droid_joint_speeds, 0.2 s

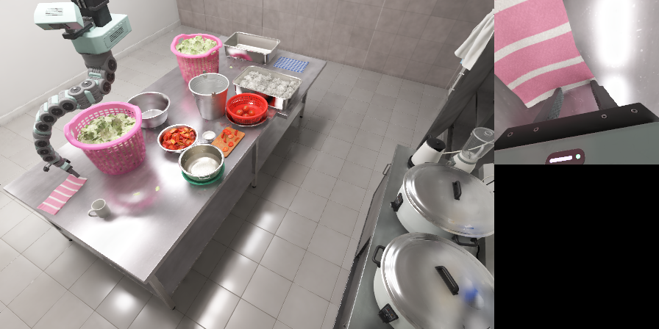R joints 5 29 25 -14 -7 -14 -31, 435 -306 797, -20 6 -98, -31 -95 1, 57. Torso joints 414. Base. Camera 1411 1103 2255, -66 -13 -74, -19 98 0

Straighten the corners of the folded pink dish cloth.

[-0.53, 0.06, 0.38, 0.07, -0.14, -0.13, -0.15, 0.51, 0.004, 0.000, 0.000, 0.00]
